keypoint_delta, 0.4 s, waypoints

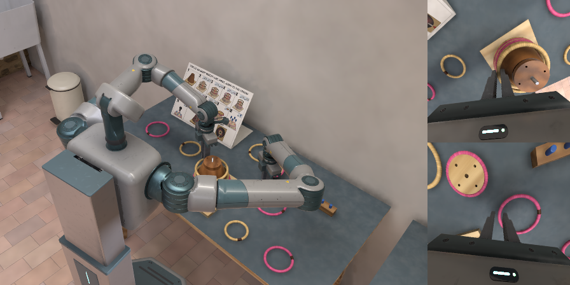R 284 1367 1240, 0 100 0, 37 0 -93, 22. L 12 1278 1322, 0 100 0, 43 0 -90, 12. Base. Camera 1410, 3 67 74, 100 -4 0

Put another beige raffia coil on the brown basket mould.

R500499501 L498502502495500510505500489
